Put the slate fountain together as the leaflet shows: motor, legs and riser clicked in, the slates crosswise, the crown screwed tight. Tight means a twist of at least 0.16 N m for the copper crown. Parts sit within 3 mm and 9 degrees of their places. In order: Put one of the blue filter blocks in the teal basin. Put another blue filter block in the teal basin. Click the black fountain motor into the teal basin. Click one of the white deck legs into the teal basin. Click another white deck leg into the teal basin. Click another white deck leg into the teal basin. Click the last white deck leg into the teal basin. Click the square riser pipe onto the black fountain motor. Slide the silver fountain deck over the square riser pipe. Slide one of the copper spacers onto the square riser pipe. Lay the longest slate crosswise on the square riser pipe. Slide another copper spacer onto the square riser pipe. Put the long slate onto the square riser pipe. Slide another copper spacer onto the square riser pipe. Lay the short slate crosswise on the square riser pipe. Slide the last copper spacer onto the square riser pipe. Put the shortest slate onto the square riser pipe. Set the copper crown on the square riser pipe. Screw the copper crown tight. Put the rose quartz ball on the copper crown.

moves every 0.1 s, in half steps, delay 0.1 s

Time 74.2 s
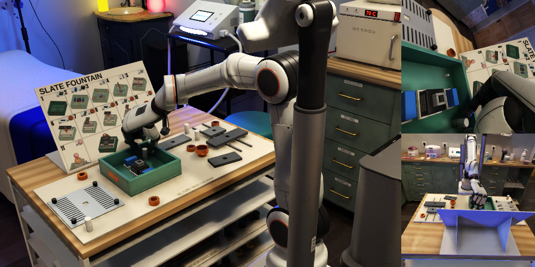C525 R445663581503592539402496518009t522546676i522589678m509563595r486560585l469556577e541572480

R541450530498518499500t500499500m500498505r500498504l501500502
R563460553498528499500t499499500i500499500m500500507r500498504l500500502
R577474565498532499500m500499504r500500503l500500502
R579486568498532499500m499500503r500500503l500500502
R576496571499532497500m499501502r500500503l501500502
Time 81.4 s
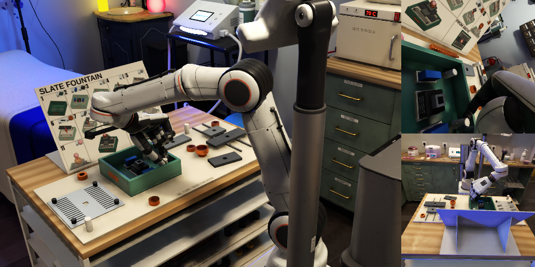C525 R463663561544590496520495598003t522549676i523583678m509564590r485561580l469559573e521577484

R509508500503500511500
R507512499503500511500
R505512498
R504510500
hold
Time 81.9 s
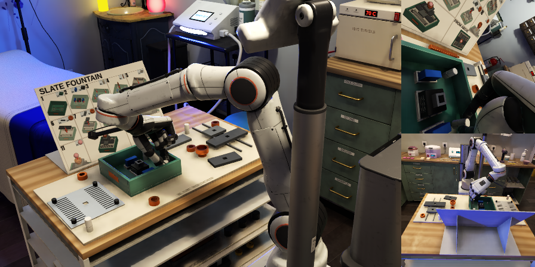C525 R463665561539592498520494598003t521548676i522582678m509564589r486561580l469559572e525575483

R504500500
R504492500
R504492500
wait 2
Rt501505499i501495499
Rt499500500i500501500
Rt500499500
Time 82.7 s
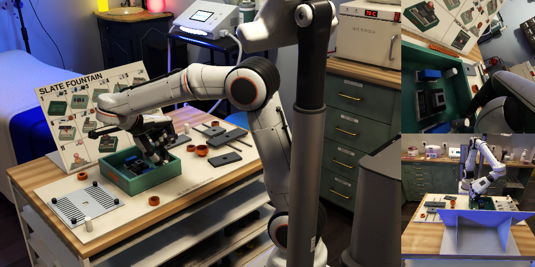C525 R464665561539592497520494598004t522548676i523583678m509564589r486561580l469559572e525575483

Rt500499500i500502500
Rt500498500i499503500
Rt500497500i499504500
hold
Ri499505500
hold
Rt499498500i498506500
R504482502
R500458504i498506501
R493442492499496506500t499498500i498505501
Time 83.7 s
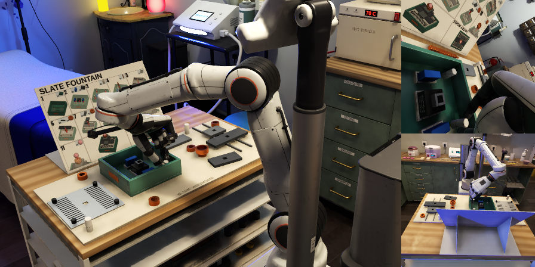C525 R463663561539592498520494598009t522544676i522586677m509564589r486561580l469559572e525575483

R482442470500488513500t499500500i499503501m500499502r500499502l500499502
R472454449501480519500t500501500i500499500m500500503r500500505l501497504
R465470437502474522500m500498510r500497508l501498507
R464484431501474523500m500499506r500499504l500499504
R461490428498474526500m499499510r500496506l500500502
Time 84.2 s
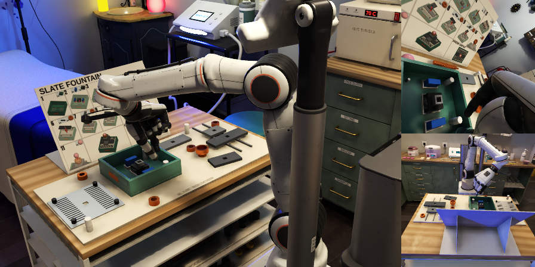C525 R456651551527596503507495600011t521544676i521590678m510563593r486560585l470556577e536572476

R461492428495472527500m499500507r500497505l500500502
R465496430495472527500m499500507
R465500432493474526500r500500502l501500502
R464502431493474526500r500501502l501500502
R463502433492472525500l500500502
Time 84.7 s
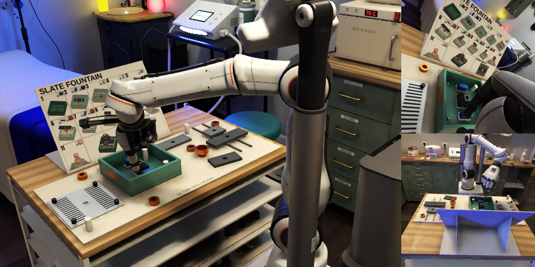C525 R444650532503600505482496598010t521544676i522589678m509561605r486556592l469556581e552570469

R462502435489472526500l500500502
R462504435489474526500l500500502
R463508433487474525500l501499502
R463510433485472524500
R462512435485472524500
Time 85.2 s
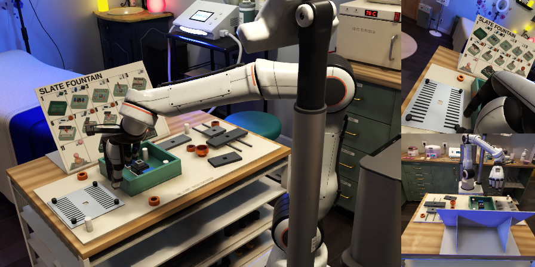C525 R432651513481598495458497591010t521544676i522589678m509561605r486557594l470556584e562571467

R462514435483472523500
R464518439482472522500
R471526451485476519500
R483536473488484514500
R490532488491490509500
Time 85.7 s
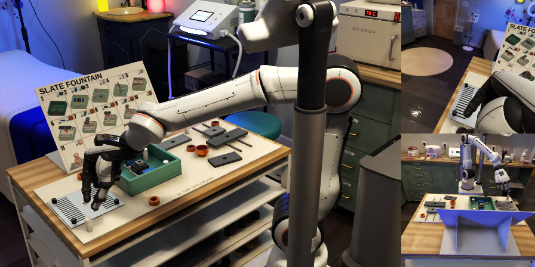C525 R420657494467591475436498576010t521544676i522589678m509561605r486557594l470555585e563571467

R496516498
hold
hold
hold
hold
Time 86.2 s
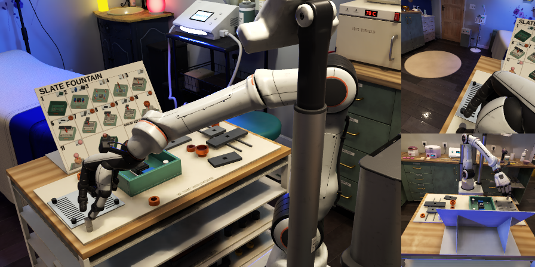C525 R419660493465589471433499575010t521544676i522589678m509561605r486557594l470555585e562571467

hold
R501500503
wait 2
R502498501
hold
R502506501t500496501i500503500
R500520500
R499528497t500497500
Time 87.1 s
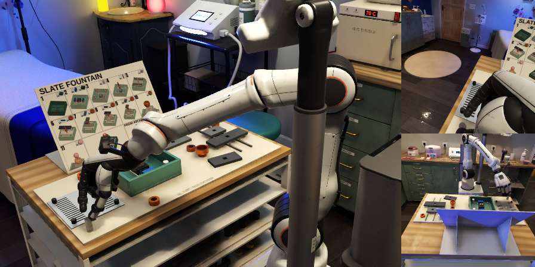C525 R419661493465589471434499575012t521542677i522590678m509562605r486557594l470555585e562571467

R499526497501500503500
R501518498i499501500
R501508498
hold
hold
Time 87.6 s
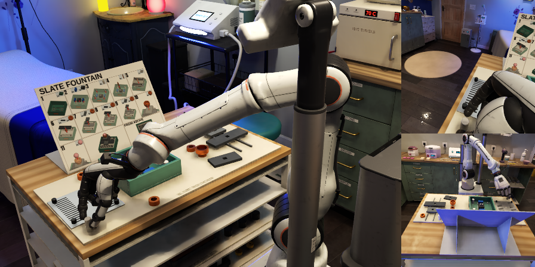C525 R418666492465589471433498575014t521541676i522592678m509562605r486557594l470555585e559571467

hold
Rt500505500i500495500
Rt500510500
Rt500504500i501494500
Rt500504500i501494500
R502498501i500496499
Rt501511497i501489496m500500497r500501497l500501497
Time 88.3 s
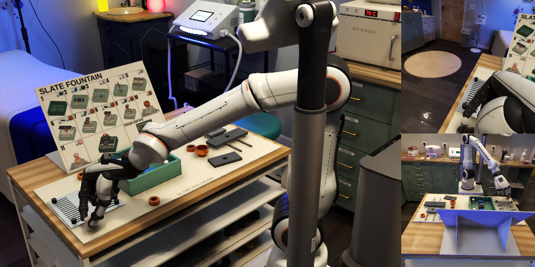C525 R418666492465589471433498575004t521547677i523584679m508562605r486557594l470555585e560571467

Rt502519494i503483494m500500495r500500496l501500496
Rr500500496l501501496
R502492501m500500495r500500496l501501496
R502482501t501516495i502485495m500500496r500500496
R502468501t501515495m500500496r500501496l500501497
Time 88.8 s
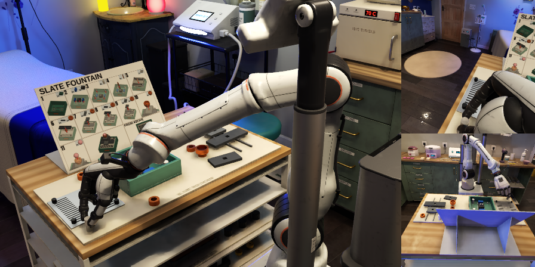C525 R418665492465589471434498575001t522549676i523583678m509562599r486557588l470557579e560571467

R502454501i501486495m500500496r499501496l500501497
R502460501t501514496i501487496m500500496r499501496l500501497
R502480501m500500496r499501496l500501497
Rm500500496l500501497
Rt501513496m500501496r500502498
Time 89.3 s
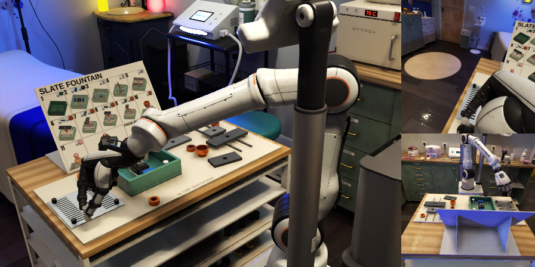C525 R419657492465589471434498575002t522549676i522583678m509562593r486558582l469559575e563571466

Rt501512496i502488496r500502498
R503494506500498500500t501511497i502489497m500501498
R508480520500490500500i502490497r499502499
R512470529497484501500
R515470535497482501500
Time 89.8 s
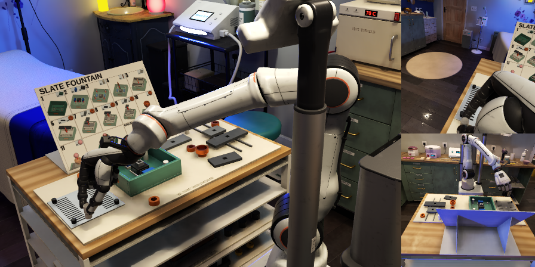C525 R419656494466589470431498572003t522549676i523583678m509564589r486560580l469559572e563571466

R517474541499482502500t500510497i501491497
R519476541499482502500
R520476544499480502500
R522478552499476502500t501510497
R526476563499474502500
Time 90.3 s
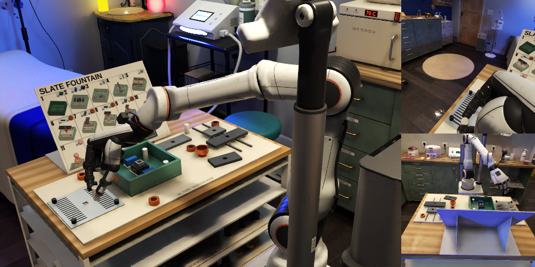C525 R424649504470588463420498559003t521549676i523583678m509564589r485561580l469559572e561571464

R530478572497470501500
R534484578497466501500
R535490584497466501500
R534496586496466500500
R533508583496464500500t501511497i501490497
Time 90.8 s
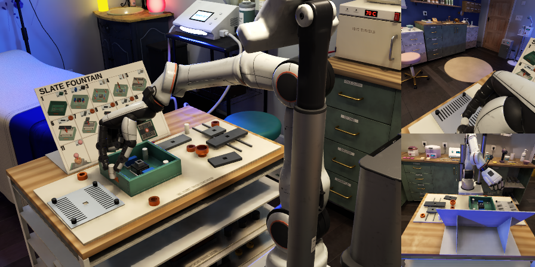C525 R433643524480587455406497534003t521549676i523583678m509564589r485561580l469559572e548571472

R534522581496464498500
R528544567496464498500
R521566550496464498500
R513570527496472498500
R507556504496486498500
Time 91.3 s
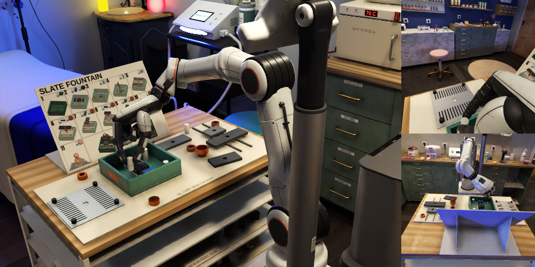C525 R441651542496586449400496501003t521549676i522583678m509564589r485561580l469559572e533576496

R503530490
R502510492
hold
hold
hold
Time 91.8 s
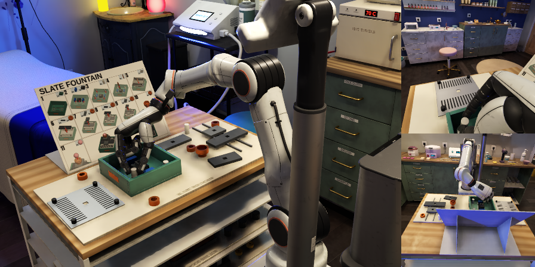C525 R442660543500585447400497495003t521549676i522583678m509564589r485561580l469559572e530579501

hold
hold
hold
R504498497
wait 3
R496502498
R493504496
R495504497
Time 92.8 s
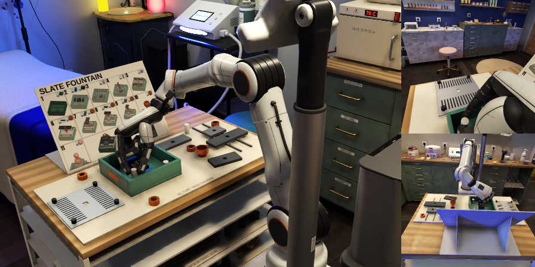C525 R442660542500585447400497495003t521549676i522583678m509564589r485561580l469559572e530579501

R501500498502500501500
hold
hold
R503500499
hold
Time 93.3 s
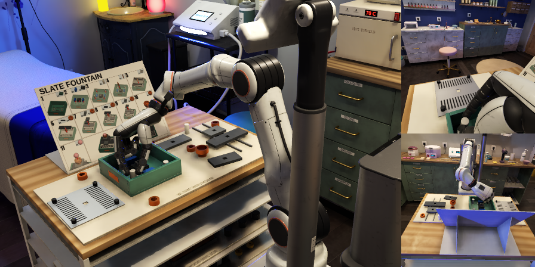C525 R441660542500585448400497495003t521549676i522583678m509564589r485561580l469559572e530579501

R503506499
R503510499
hold
R501500498
hold
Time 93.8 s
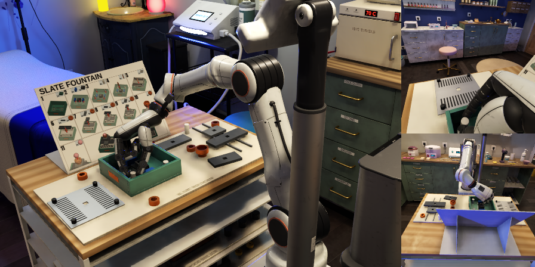C525 R441662542500585448400497495003t521549676i522583678m509564589r485561580l469559572e529579501

hold
R502504496506500501500
R499508493511500501500
R499512493509500500500
R501514494
R501514494503500499500t500510497i501492497
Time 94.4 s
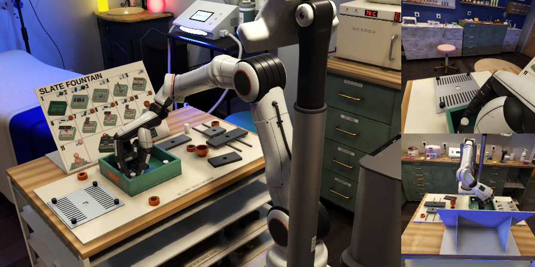C525 R441664542499588452400497495003t521549676i522582678m509564589r485561580l469559572e530578499

Ri501493498
R499502493i501494498
R499496493t500512497i501493498
R499494493
hold
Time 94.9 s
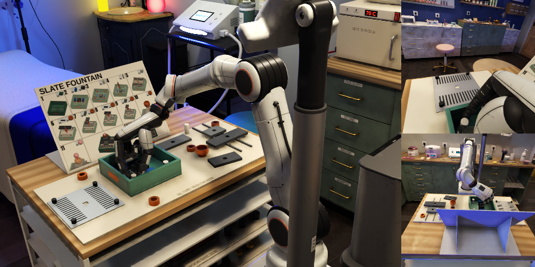C525 R441664542499588453400496496003t522548677i523582678m509564589r485561580l469559572e531578498

Rt500510497i501493497
Rt500509497i501494498
Rt501506498i501496498
Rt500502500i500499500
Rt500499500i500501500
Rt500499500i500502500
Rt500499500i500502500
Rt500498500i499504500
Rt500497500i499506500
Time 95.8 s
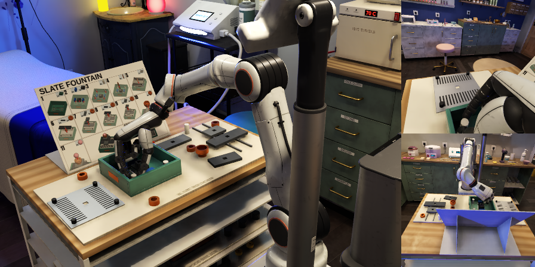C525 R441664542499588453400497496006t521546677i522583678m509564589r485561580l469559572e531577498

hold
Ri499507501
Ri499508501
R498496495i499509502
R499474502i499510502
R500450509
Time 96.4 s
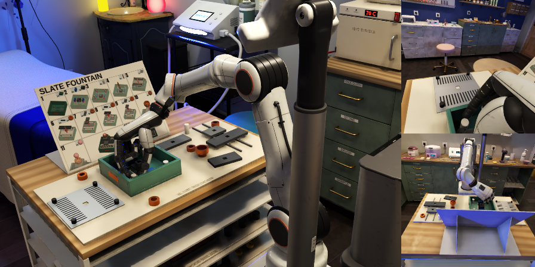C525 R442663542499588453400497496009t521543677i522585677m509564589r485561580l469559572e531577498

R511442526500510500500i499508501
R523450546501522498500i499500500m500500503r500499502l500499502
R533464567500530500500t501501500i500496500m500496506r500500505l500499505
R537480576500534500500m500500508r500498505l500498504
R542488583500536500500i500496499m500500505r500497509l501498507
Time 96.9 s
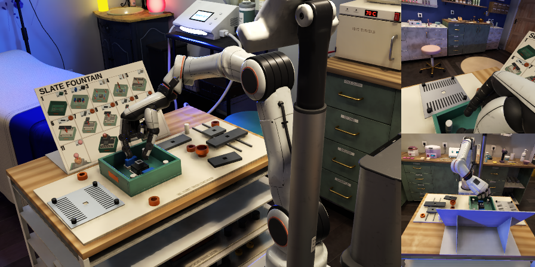C525 R446651554491588454401497513011t521544677i521591679m509561593r485560583l469558576e535576496

R541494585501538498500i500498499m500501510
R543498581503538499500r500499507l501501504
R544498580503536499500m500500507r500500503l501500502
R544498580503536499500r500500502l501500502
R539498581503536499500
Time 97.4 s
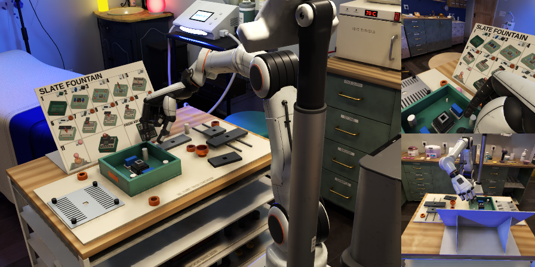C525 R456650577477588459411498546010t521544677i522589678m509562605r486557593l469557583e539576498

R541498578503536499500l500499501
R542500576503538499500l500499501
R538502574503538499500
R535502575503538499500
R535506579503538499500
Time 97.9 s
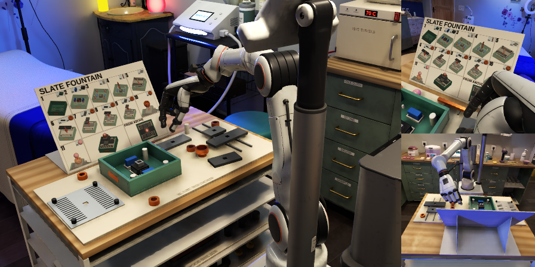C525 R467650602463588471435498576010t522544677i522589678m509562605r486557594l469555584e542576501

R534510581503536499500
R536512582503536499500
R536512578503538499500
R534516574504538497500
R529520569504536497500
